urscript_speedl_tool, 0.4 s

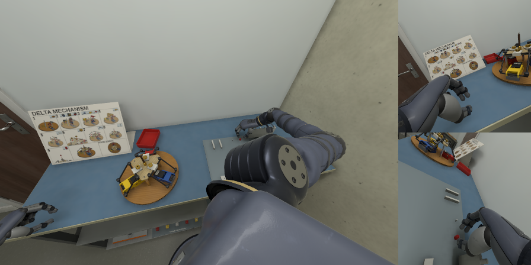R 269 614 569, -9 100 2, -96 -9 28, 20, tips 15 30 124, 24 64 125, 6 65 126, -10 40 66, -21 39 60. L -544 560 118, 27 88 38, 19 34 -92, 16, tips 15 -31 124, 24 -62 125, 6 -63 125, -10 -40 66, -21 -39 59. Base. Head -55 46. Camera 661, 0 72 70, 100 0 0

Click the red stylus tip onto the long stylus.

speedl(in_tool([0.000, -0.001, 0.008, 0.02, 0.02, 0.00]), a=5) # right
rq_move(202) # right
set_thumb([0.000, 0.000, 0.000]) # right
set_index([0.000, 0.000, 0.000]) # right
set_middle([0.000, 0.000, 0.000]) # right
set_ring([0.000, 0.000, 0.000]) # right
set_little([0.000, 0.000, 0.000]) # right
speedl(in_tool([0.000, 0.000, 0.000, 0.00, 0.00, 0.00]), a=5) # left
rq_move(211) # left
set_thumb([0.000, 0.000, 0.000]) # left
set_index([0.000, 0.000, 0.000]) # left
set_middle([0.000, 0.000, 0.000]) # left
set_ring([0.000, 0.000, 0.000]) # left
set_little([0.000, 0.000, 0.000]) # left
set_base([0.000, 0.000, 0.000])
set_head([0.00, 0.00])
